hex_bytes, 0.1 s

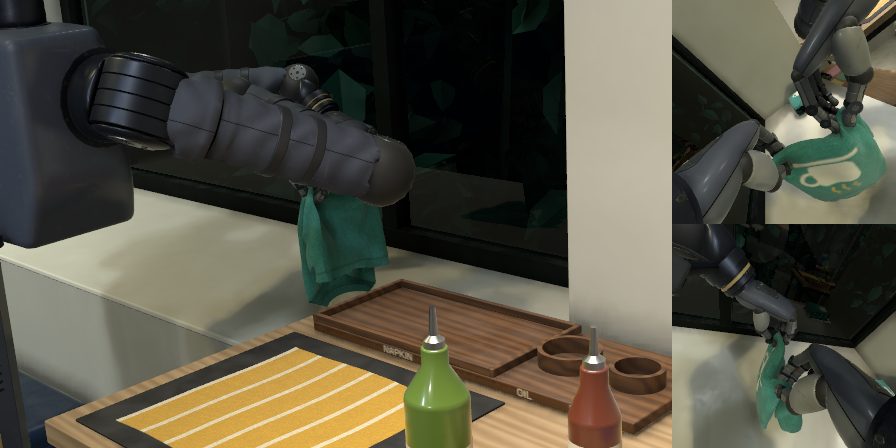R -80 442 1770, -1 95 31, 95 -8 29, 0, tips 17 44 122, 21 60 125, 4 58 125, -13 54 122, -28 56 109. L 2 455 1840, 18 96 -20, -65 27 71, 2, tips 15 -44 121, 17 -61 126, 4 -60 125, -13 -53 122, -28 -54 109. Base. Camera 652, -2 27 96, 100 7 0

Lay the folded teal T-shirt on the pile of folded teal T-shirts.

7C88277C78067FE7E9FFF8008008008008008008008008008008008008008008007F67AC7EC82180C7F0FFF800800800800800800800800800800800800800800800800800800
